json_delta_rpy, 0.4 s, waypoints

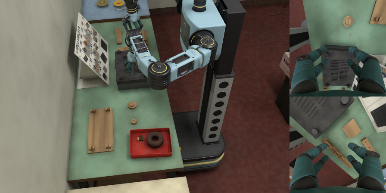R 371 -292 999, 0 0 -100, 76 -66 0, 50, tips 18 -33 131, 19 33 131, -19 33 131, -19 -33 131. L 384 84 1000, 0 0 -100, 100 5 0, 50, tips 19 33 131, 19 -33 131, -19 -33 131, -19 32 131. Base. Camera 428 1248 2030, -5 -68 -73, -99 11 -4

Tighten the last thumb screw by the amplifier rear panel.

{"done": true}
